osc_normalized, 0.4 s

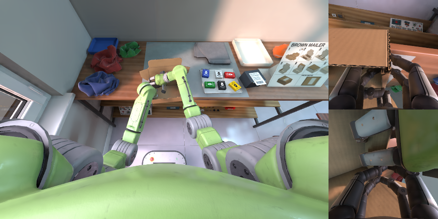R 600 96 86, 21 72 -66, -30 69 66, 0, tips 19 4 142, 18 13 145, -18 -2 143, -18 -10 148. L 559 96 29, 51 2 -86, -10 99 -4, 11, tips 18 15 146, 18 -12 146, -18 -12 145, -18 15 146. Base. Head 0 64. Camera 93 0 725, 44 0 -90, 0 -100 0

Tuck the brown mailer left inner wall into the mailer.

[-0.003, 0.001, -0.021, 0.000, 0.000, 0.000, 1.00, 0.000, 0.008, -0.013, 0.000, -0.012, -0.019, 0.000, -0.014, -0.019, 0.000, 0.019, -0.025, 0.000, 0.000, 0.000, 0.000, 0.000, 0.000, 0.88, 0.000, 0.000, 0.000, 0.000, 0.000, 0.000, 0.000, 0.000, 0.000, 0.000, 0.000, 0.000, 0.000, 0.000, 0.000, 0.000, 0.000]
